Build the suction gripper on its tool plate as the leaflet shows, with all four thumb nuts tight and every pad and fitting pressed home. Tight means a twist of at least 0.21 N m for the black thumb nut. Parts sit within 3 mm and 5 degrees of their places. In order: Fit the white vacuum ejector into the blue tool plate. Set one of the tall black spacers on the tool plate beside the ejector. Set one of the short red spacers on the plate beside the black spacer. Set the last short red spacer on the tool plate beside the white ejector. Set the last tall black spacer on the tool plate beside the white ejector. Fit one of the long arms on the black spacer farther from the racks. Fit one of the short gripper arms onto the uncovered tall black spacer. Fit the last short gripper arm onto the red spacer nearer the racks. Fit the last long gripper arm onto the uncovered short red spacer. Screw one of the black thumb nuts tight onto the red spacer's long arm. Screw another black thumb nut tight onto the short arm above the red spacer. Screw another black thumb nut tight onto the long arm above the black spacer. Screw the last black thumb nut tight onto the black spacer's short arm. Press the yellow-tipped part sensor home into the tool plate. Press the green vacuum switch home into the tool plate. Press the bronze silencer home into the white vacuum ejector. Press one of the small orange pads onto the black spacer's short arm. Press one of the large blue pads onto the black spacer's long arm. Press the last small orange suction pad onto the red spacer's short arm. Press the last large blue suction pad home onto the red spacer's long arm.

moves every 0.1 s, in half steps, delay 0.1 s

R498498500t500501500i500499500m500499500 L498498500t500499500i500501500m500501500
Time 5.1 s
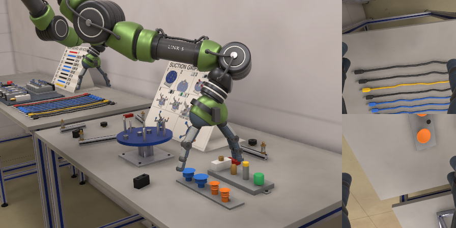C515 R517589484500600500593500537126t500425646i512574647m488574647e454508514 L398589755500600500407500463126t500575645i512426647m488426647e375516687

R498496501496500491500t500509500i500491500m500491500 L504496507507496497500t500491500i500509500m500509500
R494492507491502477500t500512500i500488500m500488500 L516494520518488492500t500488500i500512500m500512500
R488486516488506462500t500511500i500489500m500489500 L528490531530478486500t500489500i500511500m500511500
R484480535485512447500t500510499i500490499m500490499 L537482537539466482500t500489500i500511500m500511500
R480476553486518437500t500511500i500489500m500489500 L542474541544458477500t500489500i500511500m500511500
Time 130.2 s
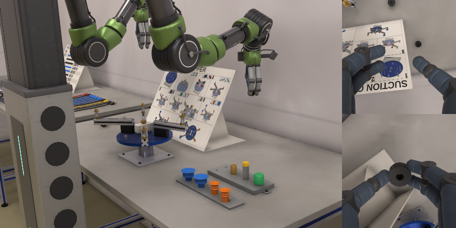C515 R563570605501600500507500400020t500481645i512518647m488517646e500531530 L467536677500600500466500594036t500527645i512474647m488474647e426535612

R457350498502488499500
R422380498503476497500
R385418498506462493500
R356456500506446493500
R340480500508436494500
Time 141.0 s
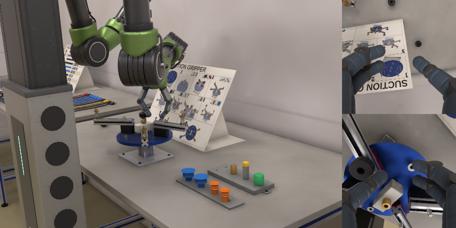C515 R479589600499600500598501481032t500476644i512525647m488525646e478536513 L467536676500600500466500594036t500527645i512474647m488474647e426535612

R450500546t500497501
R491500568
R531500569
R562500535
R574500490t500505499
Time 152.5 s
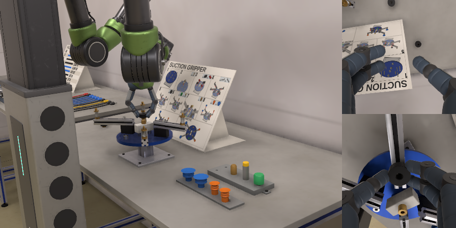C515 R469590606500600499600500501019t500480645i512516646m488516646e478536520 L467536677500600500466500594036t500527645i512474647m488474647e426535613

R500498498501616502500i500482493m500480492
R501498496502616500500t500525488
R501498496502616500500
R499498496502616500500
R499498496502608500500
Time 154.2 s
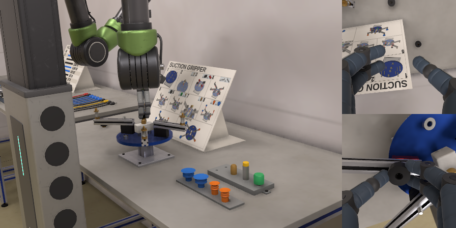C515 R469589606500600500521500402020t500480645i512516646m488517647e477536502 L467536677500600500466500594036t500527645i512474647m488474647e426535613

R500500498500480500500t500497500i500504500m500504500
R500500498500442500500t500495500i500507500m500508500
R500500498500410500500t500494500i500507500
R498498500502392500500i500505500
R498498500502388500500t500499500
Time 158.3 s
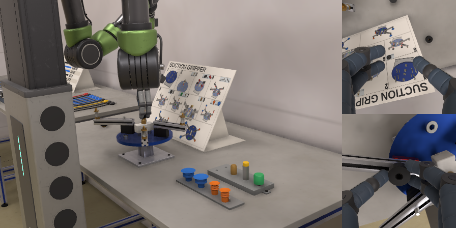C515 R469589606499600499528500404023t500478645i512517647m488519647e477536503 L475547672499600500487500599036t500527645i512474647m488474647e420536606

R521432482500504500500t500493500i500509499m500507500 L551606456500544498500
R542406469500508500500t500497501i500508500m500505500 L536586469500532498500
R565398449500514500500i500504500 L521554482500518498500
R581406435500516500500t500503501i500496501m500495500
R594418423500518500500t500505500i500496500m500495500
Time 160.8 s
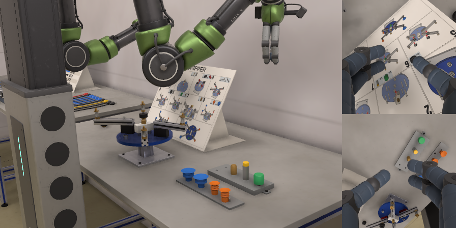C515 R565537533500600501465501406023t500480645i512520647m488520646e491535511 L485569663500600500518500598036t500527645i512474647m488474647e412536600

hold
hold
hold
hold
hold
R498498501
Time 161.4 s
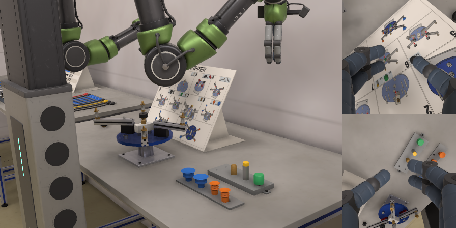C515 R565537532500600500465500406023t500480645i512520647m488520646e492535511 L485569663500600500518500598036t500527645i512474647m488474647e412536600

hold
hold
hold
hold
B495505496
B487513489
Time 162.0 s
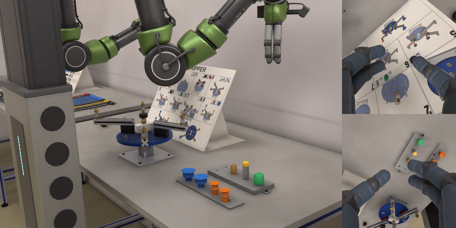C515 R565537533500600500464500407023t500480645i512520647m488520646e492535511 L485569663500600500518500598036t500527645i512474647m488474647e412536600

B477521482
B469529476
B463536470
B458541466
B456543464
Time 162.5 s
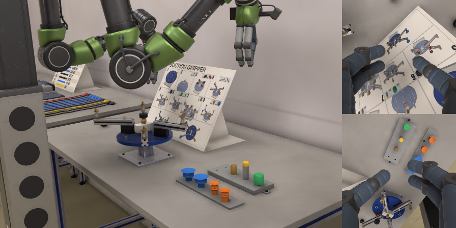C515 R542537524500600501456500410023t500480645i512520647m488520646e471535510 L474569661500600501527500596036t500527645i512474647m488474647e398536604

B456544464
R504502501 B457543465
B460539468
B466533472
B473526477
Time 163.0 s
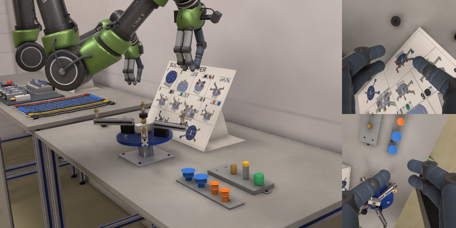C515 R507537517500600500445500416023t500480645i512520647m488520646e434535511 L457569662500600500539500592036t500527645i512474647m488474647e375536615

B481518484
B490509492
hold
hold
hold
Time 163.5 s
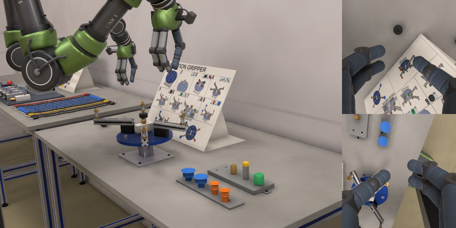C515 R496537515500600500442500419023t500480645i512520647m488520646e421535513 L452569662500600500543500590036t500527645i512474647m488474647e366536619

hold
hold
L491502502
L493528503
L495560503
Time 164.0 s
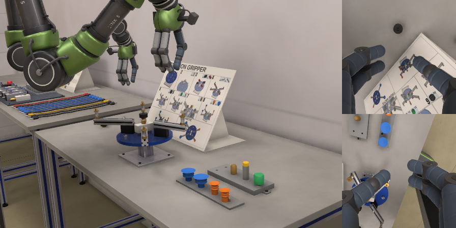C515 R497537515500600500442500419023t500480645i512520647m488520646e421535513 L453569662500600500543500590036t500527645i512474647m488474647e366536619

L493598503
L491626502
L487642501
L485644503499500498500
R496498501 L487622503
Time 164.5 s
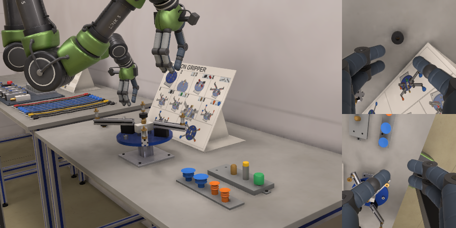C515 R497537515500600500442500419023t500480645i512520647m488520646e421535513 L452593662499600500543500590037t500527645i512474647m488474647e363536618

L491594502
L496556501
hold
hold
L496500499
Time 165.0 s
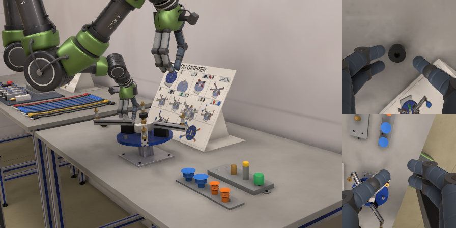C515 R497537515500600500442500419023t500480645i512520647m488520646e421535513 L450609663500600500543500590037t500527645i512474647m488474647e363536618

hold
hold
L502508499
L507520496
L510530494
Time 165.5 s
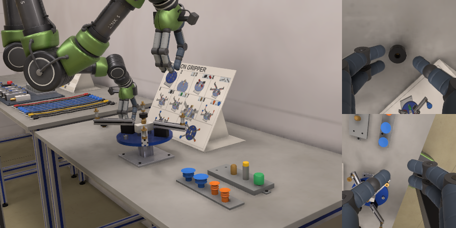C515 R497537515500600500442500419023t500480645i512520647m488520646e421535513 L450610663500600500543500590037t500527645i512474647m488474647e363536618

L508536494500498500500
L505536497
L500532500t500497500i500504500m500504500
L498522500t500496500i500505500m500505500
L498512500i500505500m500505500
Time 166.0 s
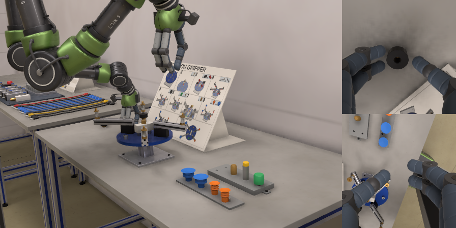C515 R497537515500600500442500419023t500480645i512520647m488520646e421535513 L452617662500600500542500591034t500526645i512475647m488475647e366536619

L498504500t500496500i500505500m500505500
Lt500496500i500505500m500505500
Lt500496500i500505500m500505500
Lt500501500i500502500m500505500
Lt500499500m500501500
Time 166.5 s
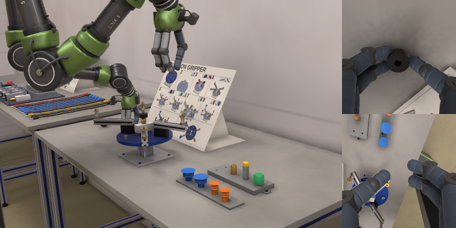C515 R497537515500600500442500419023t500480645i512520647m488520646e421535513 L452618662500600500542500591023t500522645i512481647m488482647e367536619

Lt500494498i500505498m500503498
L498486500t500489497i500507498m500505498
L499464498t500492497i500506498m500505498
L500428492500502500500t500493498
L503392480500504500500i500507498
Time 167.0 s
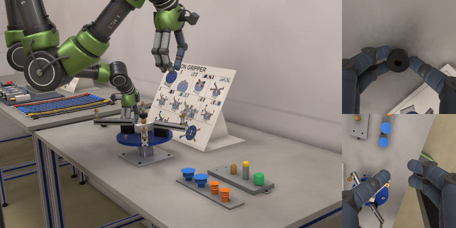C515 R497537515500600500442500419023t500480645i512520647m488520646e421535513 L452615662500600500542500591021t500520645i512481647m488482646e366536619

L507368463500506500500
L512362441500510500500t500493498m500506498
L515374417500514502500t500491497i500508497m500507498
L522390396500518502500t500490497i500509497m500508498
L526412379498520501500
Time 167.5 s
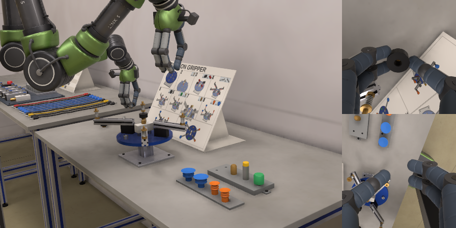C515 R497537515500600500442500419023t500480645i512520647m488520646e421535513 L454588650500600501548499588021t500520645i512482647m488483646e361536618

L529430365498522501500m500507498
L529450355498524501500
L531466349498524501500
L531480347498524501500
L534492346496526501500
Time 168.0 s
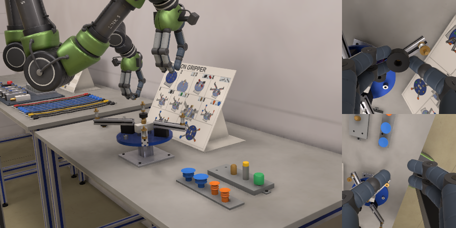C515 R497537515500600500442500419023t500480645i512520647m488520646e421535513 L461576621500600500562500579021t500520645i512482647m488483646e365536620

L534504344496526501500
L534514346498526501500
L534524346498524500500
L531532347498524500500
L527538365496522499500
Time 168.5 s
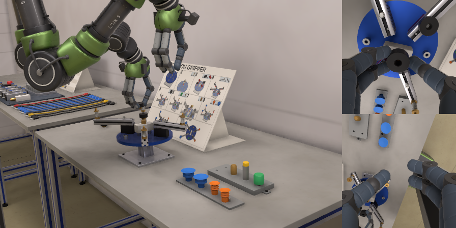C515 R497537515500600500442500419023t500480645i512520647m488520646e421535513 L469578588499600500575501566021t500520645i512482647m488483646e378536615

L521540392496518499500
L512534429498512500500
L506522464
L501508488498502500500
Lt500494498i500506498m500505498
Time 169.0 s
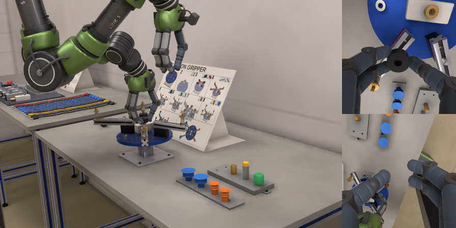C515 R497537515500600501442500419023t500480645i512520647m488520646e421535513 L472585570499600500582501558021t500520645i512482647m488483646e387534608

hold
hold
hold
L498504500
L497508497498500501500
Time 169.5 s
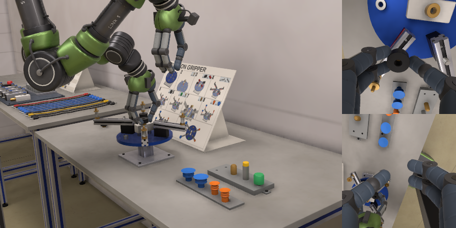C515 R497537515500600501442500419023t500480645i512520647m488520646e421535513 L473585570499600499582502558021t500520645i512482647m488483646e387534608

L497510497
L497512497498500501500
L496512499
L498512501
L498512501
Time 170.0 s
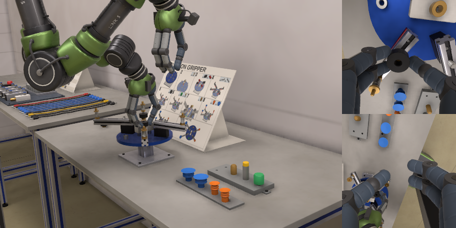C515 R497537515500600500442500419023t500480645i512520647m488520646e421535513 L472587569498600497582503558021t500520645i512482647m488483646e387534607

L498512501
hold
L498498501
Lt500492498i500508498m500506498
hold
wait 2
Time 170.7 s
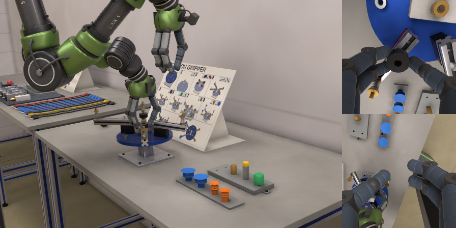C515 R497537515500600501442500419023t500480645i512520647m488520646e421535513 L472589569498600497582503558021t500520645i512481647m488483646e387534607

hold
Lt500493498
Lt500497499i500504499m500503499
L498498500t500501500i500499500m500499500
L498496500502500499500t500502500i500498500m500498500
L496494499505500495500t500503500i500497500m500497500
L491494496t500504500i500496500m500496500
L484496488i500496500m500496500
L487498466i500496500m500496500
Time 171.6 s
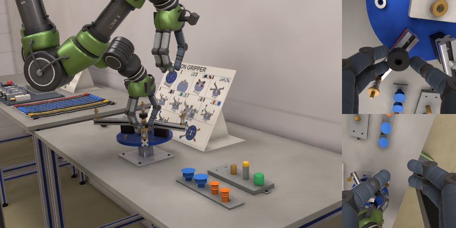C515 R497537515500600501442500419023t500480645i512520647m488520646e421535513 L472588568499600500582501558028t500523645i512478647m488480646e386534607

L490498446m500497500
L470498444
L444498458t500494499
L430500500t500493499
L438500539
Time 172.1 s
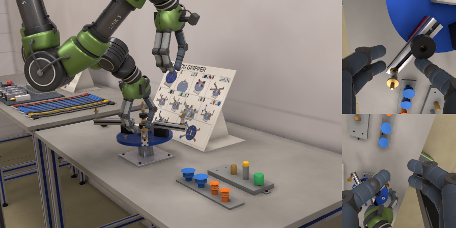C515 R498537515500600500442500419023t500480645i512520647m488520646e421535513 L468588559500600500582500558037t500529646i512475647m488476646e386533605

L472500567t500496499
L515500569t500501500
L552500541t500502501
L567500501t500505501
L553500459t500504501
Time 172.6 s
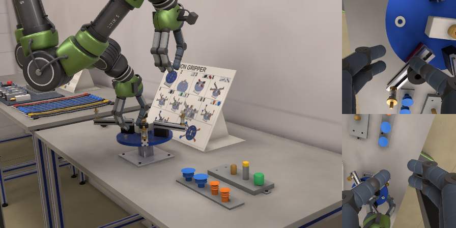C515 R497537516500600500442500419023t500480645i512520647m488520646e421535513 L464588570500600500582500558031t500522644i512474647m488475646e381535610

L527498428t500503501
L479498430t500499500
L443498452
L428500500t500496499
L437500541
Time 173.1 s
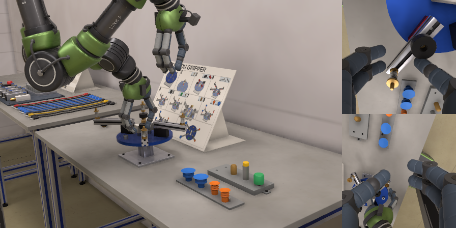C515 R498537514499600501442500419023t500480645i512520647m488520646e421535513 L468588559500600500582500558037t500529646i512474647m488475646e386533605

L474500568t500498500
L514502571
L552500541t500501500
L569502504t500504501
L555500459t500505501
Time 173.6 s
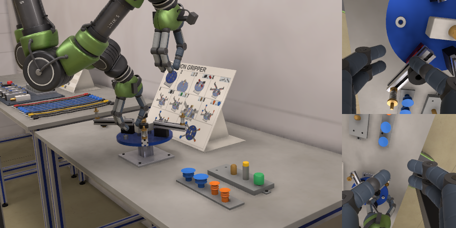C515 R497537516500600500442500419023t500480645i512520647m488520646e421535513 L464588570500600500582500558031t500522645i512474647m488475646e381535611

L527498428t500504501
L479498430
L443496452t500497499
L429498498t500495499
L437498541t500495499
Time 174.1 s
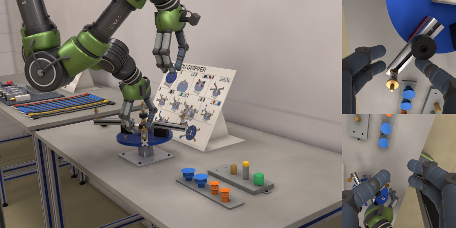C515 R498537515499600501442500419023t500480645i512520647m488520646e421535513 L468588559500600500582500558038t500530646i512474647m488475646e386533605

L474500568
L514502571
L553500539t500501500m500499500
L569502502
L555498459t500503501
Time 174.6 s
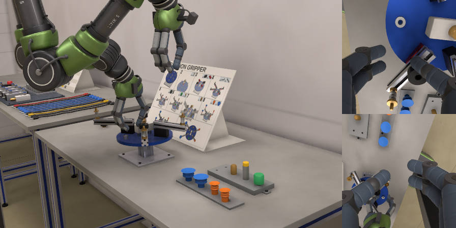C515 R497537516500600500442500419023t500480645i512520647m488520646e421535513 L464589570500600500582500558032t500524645i512474647m488475646e381535611

L526498430
L479498431
L441498452
L427498497t500496499
L437498541t500496499
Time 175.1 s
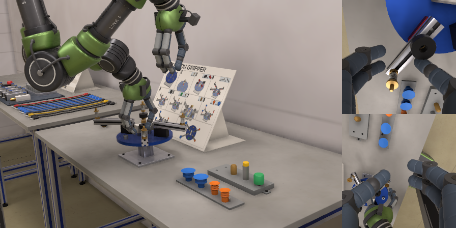C515 R498537514500600501442500419023t500480645i512520647m488520646e421535513 L468589559500600500582500558038t500529646i512474647m488475646e386533605

L474500568t500497499
L514502571
L552502541t500501500
L568500508t500504501
L556498488t500504501
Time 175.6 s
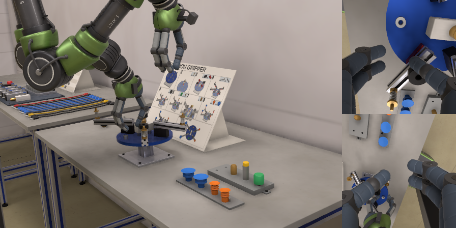C515 R497537515500600500442500419023t500480645i512520647m488520646e421535513 L464589570500600500582500558031t500523644i512474647m488474646e381535611

Lt500504501
hold
Lt500501500
Lt500499500
Lt500499500
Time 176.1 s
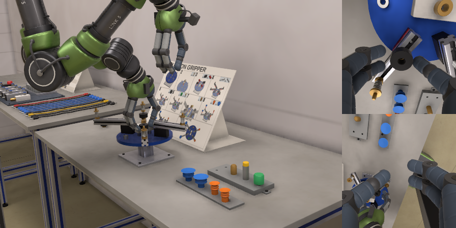C515 R497537515500600501442500419023t500480645i512520647m488520646e421535513 L472589568500600500582500558036t500527646i512474647m488474646e386534607

hold
L499500496
L499500471
L492498445
L468498441
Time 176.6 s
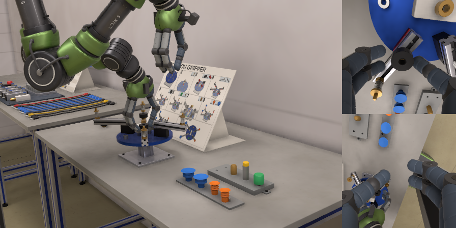C515 R497537515500600500442500419023t500480645i512520647m488520646e421535513 L471589567500600500582500558036t500527646i512474647m488474646e386533607

L442498458
L428498502t500496499
L437498541t500496499
L474500568
L514502571
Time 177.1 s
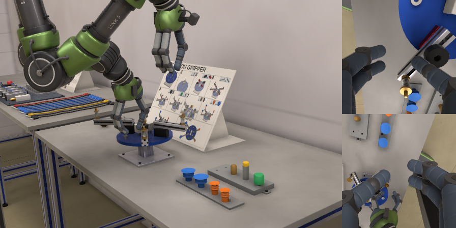C515 R497537514500600501442500419023t500480645i512520647m488520646e421535513 L462588561500600500582500557033t500524645i512474647m488474646e382534608

L552500541t500502501
L569500504t500504501
L555498459t500504501
L527498428t500503501
L479498430
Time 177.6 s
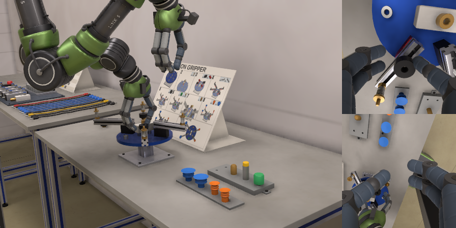C515 R497537516500600500442500419023t500480645i512520647m488520646e421535513 L470589568500600500581501558037t500528646i512474647m488474646e385534608

L441498452
L426498499t500497499
L435498542t500497499
L476500570
L518502574
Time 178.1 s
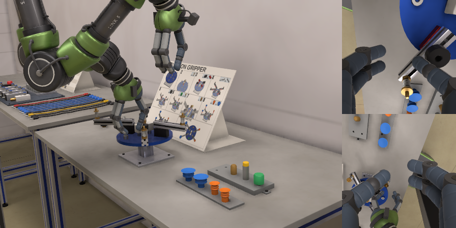C515 R497537514500600501442500419023t500480645i512520647m488520646e421535513 L462589561500600500582500557034t500526645i512474647m488474646e382534608

L556500542
L569500502
L555498457
L525498428t500501500
L477498429t500499500
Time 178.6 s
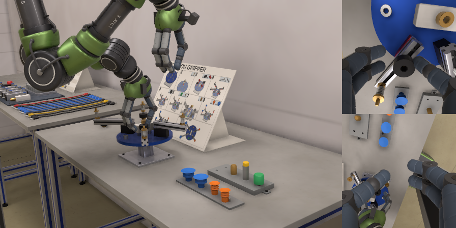C515 R497537516500600500442500419023t500480645i512520647m488520646e421535513 L470589568499600500581501558036t500528646i512474647m488474646e386534608

L439498453
L424498501
L434498544t500499500
L476500570
L518500574
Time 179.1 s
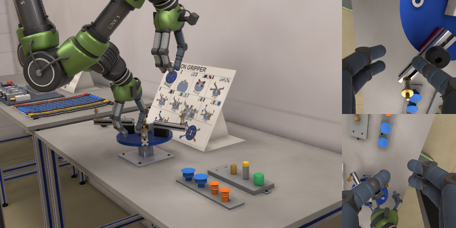C515 R497537514500600501442500419023t500480645i512520647m488520646e421535513 L463589560500600500582500558035t500526645i512474647m488474646e382535608

L556500542
L570500506500494500500t500501500
L558500491500466500500t500501500
L533500489500434500500
L511500498502410500500
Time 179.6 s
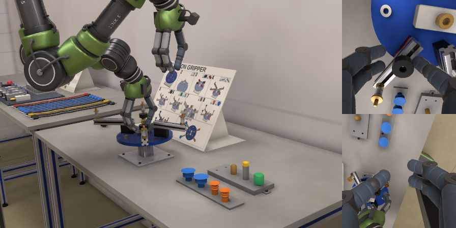C515 R497537515500600500442500419023t500480645i512520647m488520646e421535513 L471589569499600499578501562035t500527645i512474647m488474646e386534608

L501500502502400499500t500496500i500505500m500504500
L499498504502396499500t500495500i500506500m500505500
L499498504502402500500t500495500
L500498502502432500500t500495500i500506500m500505500
L498498501500464500500t500495500i500506500m500505500
